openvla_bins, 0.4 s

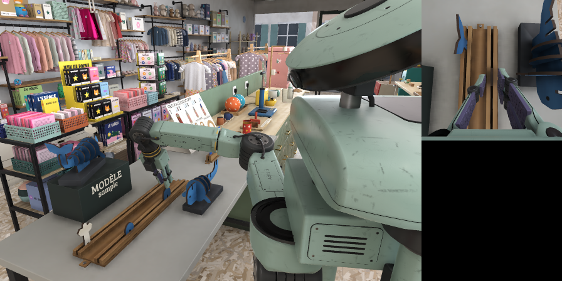R -175 148 1060, 17 74 66, 92 12 -37, 24. Base. Camera 586, -1 -94 -33

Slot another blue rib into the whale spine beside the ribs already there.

128 149 134 128 128 128 51 128 128 128
